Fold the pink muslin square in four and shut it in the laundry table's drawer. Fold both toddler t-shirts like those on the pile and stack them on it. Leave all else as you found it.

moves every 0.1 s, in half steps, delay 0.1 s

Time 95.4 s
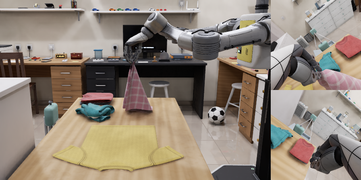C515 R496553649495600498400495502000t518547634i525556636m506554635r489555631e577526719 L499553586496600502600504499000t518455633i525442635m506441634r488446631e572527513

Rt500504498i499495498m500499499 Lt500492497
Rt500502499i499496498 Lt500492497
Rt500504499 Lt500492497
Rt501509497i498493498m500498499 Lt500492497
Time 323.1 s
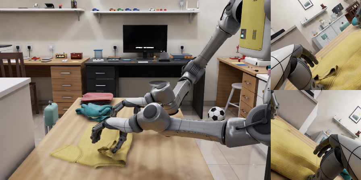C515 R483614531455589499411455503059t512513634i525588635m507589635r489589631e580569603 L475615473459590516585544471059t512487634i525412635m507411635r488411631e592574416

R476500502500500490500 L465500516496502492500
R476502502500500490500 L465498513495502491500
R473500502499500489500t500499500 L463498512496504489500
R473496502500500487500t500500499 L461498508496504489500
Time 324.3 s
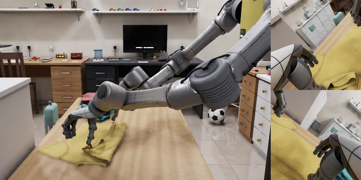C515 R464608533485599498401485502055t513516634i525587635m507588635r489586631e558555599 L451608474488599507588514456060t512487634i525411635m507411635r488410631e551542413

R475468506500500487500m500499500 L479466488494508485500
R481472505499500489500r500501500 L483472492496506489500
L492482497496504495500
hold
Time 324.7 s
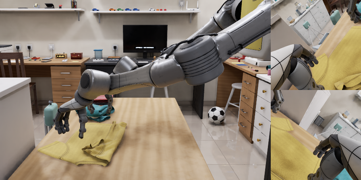C515 R458602534496600498400496502054t513516634i525586635m507587635r489587631e551548597 L446601471498600503586503450061t512488634i525411635m507410635r488410631e542529414

R503496500
hold
hold
hold
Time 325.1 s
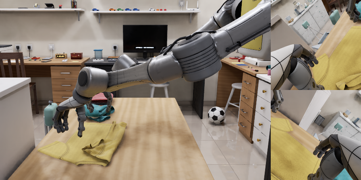C515 R458601534497600498400497502054t513515634i525586635m507586635r489587631e551547597 L445600470499600502586502449061t512488634i525411635m507410635r488410631e542528414

R509506489 L512502504502502504500
R517512478501500498500 L525504507507504508500
R525516468 L536506505509504512500
R527518465 L542506505511506516500
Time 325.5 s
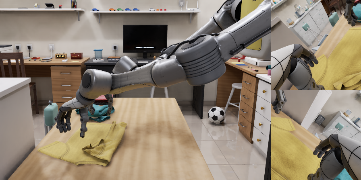C515 R460603531497600498400498502054t513515634i525586635m507586635r489587631e551548596 L448601472495600505585507448061t512488634i525411635m507410635r488410631e544530412

R528524464500500497500 L545508507512508517500
R528528464e501512473 L547510511512508517500
R525528464 L546512513512508517500
R523526470498500499500 L544512512512508517500t500499500i500501500r500501500
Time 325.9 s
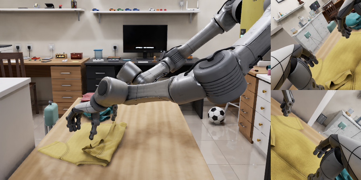C515 R465608523499600498400499502054t513515634i525586635m507586635r489587631e552552591 L457603473483598513580521444061t512488634i525411635m507410635r488410631e554539404

R520524475500500497500 L540512511513508515500m500501500
R513522480 L534512511512506514500
R507522488 L524514511510506513500
R505522494498500499500 L517514511509506512500
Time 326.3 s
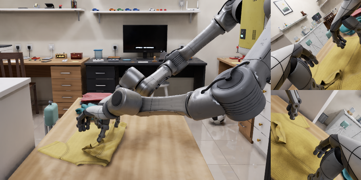C515 R469614518500600498400500502054t513515634i525586635m507586635r489587631e553555586 L464606476474594522575534443060t512487634i525411635m507411635r488411631e564548401

R502522497500500497500 L509516507507506511500
R502522497 L505518504507504508500
R502516497 L502520504505504506500
R503510500 L502520504505504506500
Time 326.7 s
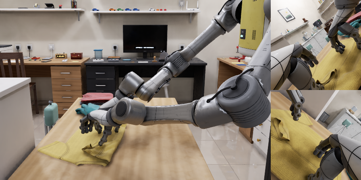C515 R469619516502600498400502502054t513515634i525586635m507586635r489587631e554556583 L465610477468591528570542442059t512487634i525412635m507411635r488411631e569553403

R502504501 L504516505
R502500501498500499500 L501510506503500502500
L497504510502500501500
L493502512
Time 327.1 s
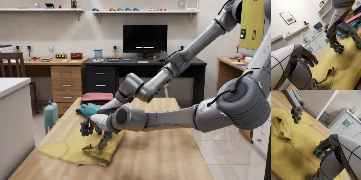C515 R469620516502600498400502502054t513515634i525586635m507586635r489587631e554556582 L464613478466589531568546442059t512487634i525412635m507411635r488411631e569556405

L488498519
Ri500501500 L484498521
Rt500501500 L480498522
L479498524
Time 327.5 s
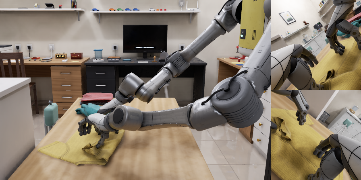C515 R469620516502600498400502502055t513515634i525586635m507586635r489587631e554556582 L461613482467589531568545442059t512487634i525412635m507411635r488411631e567556408

L478498521
L479498524
Ri500500501 L479500524498500499500
L476500524
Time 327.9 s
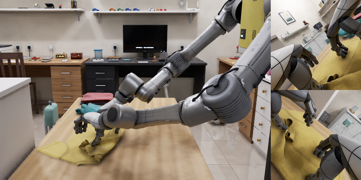C515 R469620516502600498400502502055t513515634i525586635m507586635r489587631e554556582 L456614486467589531568545442059t512487634i525412635m507411635r488411631e562555414

L476502524497500498500
L475502526495500496500
L476500527494500495500
Rm500500501 L479500524493500492500
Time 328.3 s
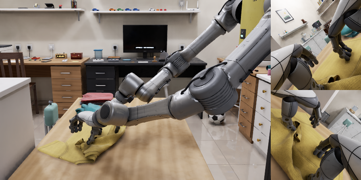C515 R469620516502600498400502502054t513515634i525586636m507586635r489587631e554556583 L450615492469591529569542441059t512487634i525412635m507411635r488411631e555551421

L481500521493500492500
Ri501501499 L481496515492500494500
L481484511493498492500
L483472509493496492500
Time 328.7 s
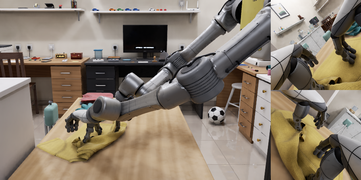C515 R469620516502600498400502502054t513515634i525586635m507586636r489587631e554556583 L446615495474593524571535439059t512487634i525412635m507411635r488411631e547545427

Rt500501501 L487466507493494492500
Rm500501500 L492466507494494495500
Ri499499500 L498478503
Rt500501500
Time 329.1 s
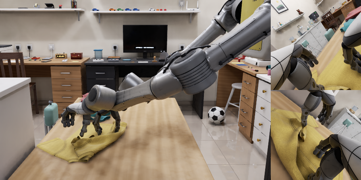C515 R469620516502600498400502502054t513516635i526587635m507586636r489587631e554556583 L443609496478596519575530440059t512487634i525412635m507411635r488411631e543539428

R502502501m500500499
hold
Rt500500499
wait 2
Rm500500501
Ri500500501 L506498502
hold
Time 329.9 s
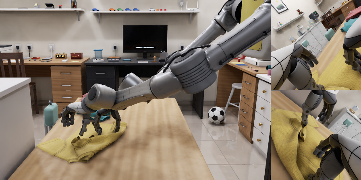C515 R469620516502600498400502502054t513515634i525586635m506586635r489587631e554556582 L443608496477596519575530440059t512487634i525412635m507411635r488411631e543539428

hold
hold
R504486505t500502500i500498500m500499500r500497500 L504496501498506496500r500502500
R504470508500500503500t500507499i500496499m500498499r500494500 L508496496493512492500t500495500i500503500m500501500r500505500
R503462512t501512499i500493499m500496499r500494500e491488518 L509496492490516490500t500499500i500501500r500501500
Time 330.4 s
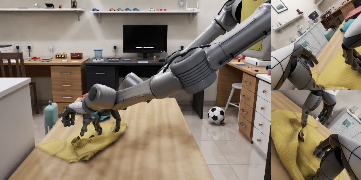C515 R469619516502600498400502502054t513516634i525586636m506586636r489586631e554556583 L443609497479596519574529439059t512487634i525412635m507411635r488411631e542537428

R506464512t501512499i500493499m500495499r500495500e491486518 L513498493489518489500t501496500i500504500m500505500r500503500
R506474518t500498501i500499500m500499501r500501500 L512498491489516491500t501496500i500505500r500504500e436368569
R507484523500500500500t499494501i500502500m500499500r500502500 L508492483489512494500m500505500e449386585
R508490526m500500501r500502500 L506486482491512493500i500501500m500501500e471422579
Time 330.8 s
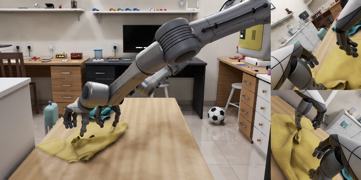C515 R469612519501600498400501502037t515526633i525578635m506581635r489580632e554555588 L444610495487598515567520429051t513483634i525416635m507415635r488415632e531516434

R509492535t500500501i500499500m500498500r500498500 L511486486490512490500t500501500i500501500
R515496549t500504500m500499500 L516494489489516489500t500498500i500503500m500503500r500503500e496486550
R516496561t500501500i500501500r500499500 L515496491489516491500t501496500i500505500m500505500r500505500e500510526
R515496552t500503500i500498500m500496500r500497500 L512500494492512494500i500505500e503524512
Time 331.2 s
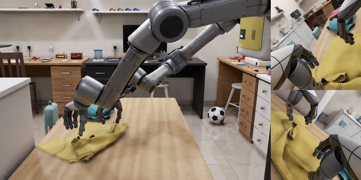C515 R471611527501600498400501502042t514522634i525579635m506581635r489580632e556554595 L445608491494599509561511422047t513481634i525418635m507417635r488418632e526505446

R510498536t500502500i500500501m500499500r500497500 L511504496496508495500t501496500m500504500e507530508
R505506516t500507499i500497500m500499500 L508512496t500497500m500501500e508536509
R502516504t500501500i500499500m500498500 L506520495t500501500r500501500e510544510
R502526497t500501500m500499500r500499500 L507530498t500501500e514554511
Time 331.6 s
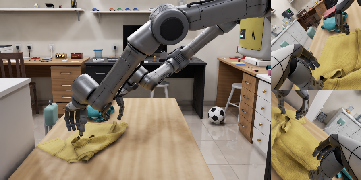C515 R473611535501600498400501502037t514525634i525579636m506579635r489577631e559554602 L446609490498600505556506417037t514476634i525423635m507423635r488423631e527508447

R504528498t500503500i500497500m500499500 L507532498t500496499i500503500m500502500e517562514
R503522500t500499500i500498500m500498500 L507528501t500499500i500501500m500501500e519562512
R502512501t500503500m500499500r500497500 L506516499t500498500r500502500e517550511
Rt500498500m500499500r500499500 Lt500494499i500503499m500502499r500505500e511532509
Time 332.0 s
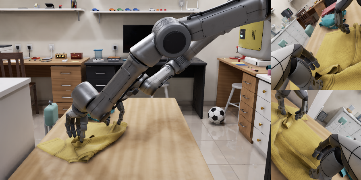C515 R473617535501600498400501502032t515528634i525576635m506577635r489577631e560556601 L446615490498600506556506417034t515474634i525425635m507423635r488424631e529518448

Lt500501500i499500500m499500500r501500500
Rr500501500 Lt500501500i500499500m500501500r500498500
Rt500501500m500499500r500499500 Lt500502501i500499501m500500501r500501500
Rt500503500i500496500m500496500r500497500 Lt500497500i500502500m500504500r500502500
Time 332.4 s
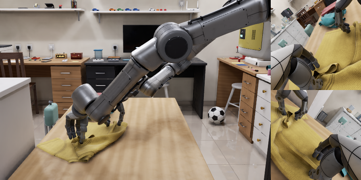C515 R473618535501600498400501502033t515526634i525576635m506576635r489575631e560556601 L446617490498600506556506417033t515474634i524425635m506424635r489425631e530521449

Rt500504500i500498500m500499500r500496500 Li500502500m500501500r500505500
Rt500499500i501500500r500499500 Lt500499500r500501500
Rt500501500i500498500m500498500r500499500 Lm500501500r500501500
Rt501503500i500496500m500495500r500497500 Lt500495499i500503499r500503500
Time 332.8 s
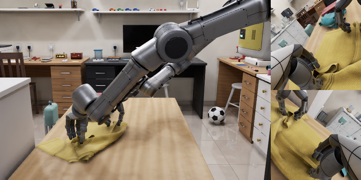C515 R473618535501600498400501502029t515529634i525574635m506574635r489572631e560556601 L446617490498600506556506417029t515472634i525427635m506426635r489429631e530521449

Lt500499500i500502500m500502500r500502500
Ri500499500m500499500r500496500 Lt501496500i500504500m500504500
Rt500507498i500497499m500499499r500496500 Lt500497500i500501500m500501500r500502500
Rt500501500i500499500m500499500r500501500 Lt501490498i500504499m500503499r500503500
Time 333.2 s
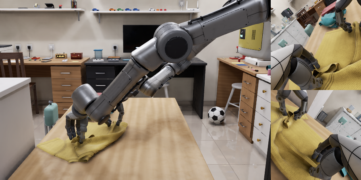C515 R473618535501600498400501502022t515532634i525570635m506570635r489569631e560556601 L446617490498600506556506417025t515470634i525429635m506428635r489430632e530521449

Rt500502500i500498500r500498500 Lt501486496i499507498m500504498r500504500
Rt499496501i500501501m500501501 Lt501489497m500504499
Rt500501500i500498500m500498500 Lt500493498
Ri500499500m500499500r500498500 Lt499497499i500502500m500502500r500501500
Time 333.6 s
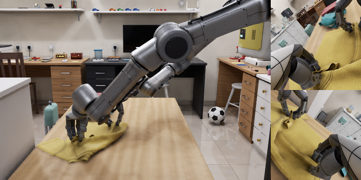C515 R473618535501600498400501502019t516534634i525569635m506569635r489567632e560556601 L446617490498600506556506417007t518457631i524436633m506433634r489434632e530521449

Rt500507499i500496499m500498499r500498500 Lt499498500i500502500m500502500r500502500
Rt500500501i500498500m500498500r500501500 Lt499498500m500502500
Rt499500500i500499500m500499500r500499500 Lt499498500i500502500m500502500r500502500
Rt500504499i500497500m500498500r500497500 Lt499497499i500502500m500502500r500502500
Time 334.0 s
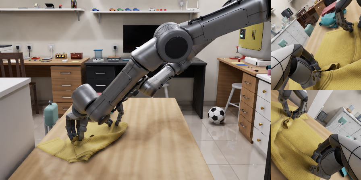C515 R473618535501600498400501502014t516536634i525566635m506567635r489565631e560556601 L446617490498600506556506417002t518455631i524438633m506435634r489436632e530521449

Rt501512496i499493498m500496499r500496500 Lt499497499i500503499m500502500r500502500
Rt501513496i499493498r500497500 Lt499496499i500503499m500502500r500502500
Rt500509497i499495498m500497499r500498500 Lt499496499
Rt499504499m500498499 Lt499496499m500502500r500501500
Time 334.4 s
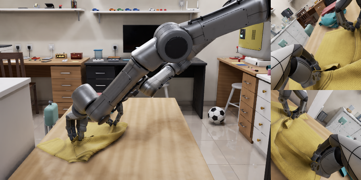C515 R473618535501600498400501502000t518546631i524561634m506563634r489562632e560556601 L446617490498600506556506417000t518454631i524439634m506437634r489439632e530521449

Rt499504499i500497499r500499500 Lt499496499i500504500r500501500
Rt499504499i500496499r500499500 Lt499496499r500501500
Rt499504499m500499500 Lt500495499i499504499m500502500r500502500
Rt499504499r500499500 Lt500494498i499505498m500502499r500502500
Rt499504499r500499500 Lt500494498m500503499r500502500
R504496498t500505498i499495498m500498500r500498500 L508494496t500494498
R504494498t500505498 L511488493t500494498
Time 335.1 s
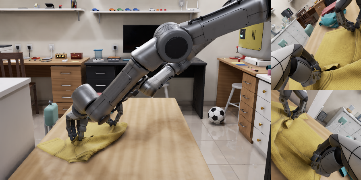C515 R473618535501600498400501502000t518547631i525561634m506561633r489560632e560556601 L446617490498600506556506417000t518454632i524439634m506439634r489441632e530521449

R506490499t500505498 L511480489t500494498e496484476
R507486501t500505498i499495499 L513474487t500494498e495480468
R508484499t500505498 L512470484t500494498e497478465
R508484499t500505498 L514468483t500494498r500501500e497472468
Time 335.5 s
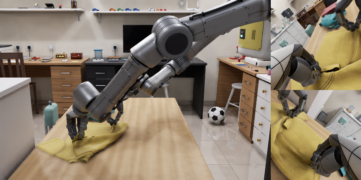C515 R474616535501600498400501502000t518547631i524561634m506560634r489558632e561556601 L447614489498600505556506417000t518454632i524439634m506440634r489442632e529515443

R507486501t500506498i499494498m500499500r500499500 L515472484t500494498e497476475
R506490502t500506498 L511478489t500494498e498484486
R504492501t500506498 L508486493498500499500t500494498e500494497
R503496500t500506498 Lt500494498
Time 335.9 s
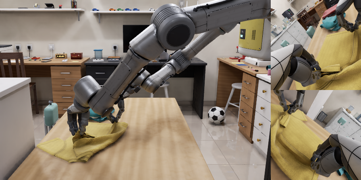C515 R475614535501600498400501502000t518546632i524560634m506559634r489557632e561556603 L449609486498600506556506417000t518453632i524439634m506440634r489443632e528509436

Rt500506498 Lt500494498
Rt500506498m500499500 L504498501t500494497i499506498
Rt500506498 Lt500494497
Rt500506498 Lt500494497
Rt500507498 Lt500493498
R503496500t500507498r500499500 Lt500493498
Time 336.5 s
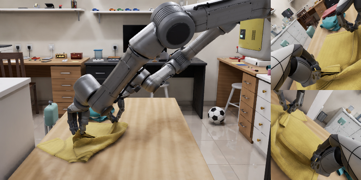C515 R475613535501600498400501502000t518547632i524560635m506559634r489557632e561556603 L449608485498600505556505417000t518454632i524440634m506440634r489443632e528508435

Rt500507498i499493498 Lt500493498
Rt500507498m500498500 Lt500493497
Rt500507497m500498499 Lt500493497
Rt500508497i499492497m500497499r500499500 Lt500493497
Rt500508497 Lt500493498
R501498498t500508497 Lt500493498
Rt500508497 Lt500493498
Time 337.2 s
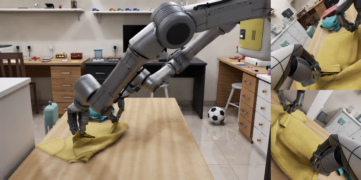C515 R475613535501600498400501502000t518547632i525560635m506558634r489555632e561556603 L449608485498600505556505417000t518453632i524439635m506440634r489443632e528508435

Rt500508497 Lt500493497m500502499
Rt500508497 Lt500493497i499507498r500501500
Rt500508497 L507494498500498500500t500493497m500503499
R504494501t500508497 L513486493500492500500t500493498
R507488501t500508497 L521476489498486499500t500493498
